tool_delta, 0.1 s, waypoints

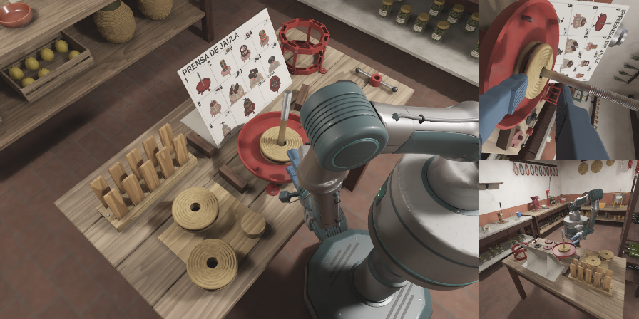R 149 869 595, -23 24 94, -6 -97 23, 46. Base. Camera 1029, 0 83 55, 100 1 0

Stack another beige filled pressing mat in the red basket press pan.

R501521482497499500504
